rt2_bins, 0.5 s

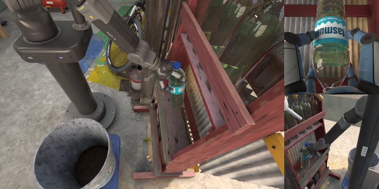R 199 643 286, 0 76 -66, -71 46 53, 84, tips 0 -52 146, 51 -2 146, 2 48 146, -52 -1 146. Camera 656 445 784, -59 4 -80, 4 100 2

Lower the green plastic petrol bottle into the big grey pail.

0 129 94 186 135 129 129 137 128 128 128 127 129 128 128 128 128 128 128 128
